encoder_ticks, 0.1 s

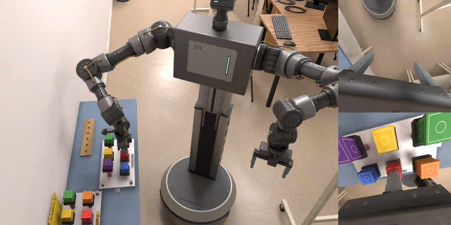R joints 66 47 -101 105 -66 -23 25, 415 -324 100, 0 0 -100, -88 -48 0, 0. L joints 121 48 -125 117 -71 13 155, 464 352 371, 0 0 -100, 0 100 0, 110. Torso joints 933. Base. Camera 1271 253 1359, -67 -26 -70, -38 93 2
2800,2587,901,3241,1299,1791,2336,0,3424,2590,622,3380,1244,2195,3814,110,933,0,0,2048

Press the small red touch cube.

2797,2584,900,3235,1304,1792,2331,0,3423,2589,622,3376,1244,2197,3812,110,932,0,0,2048
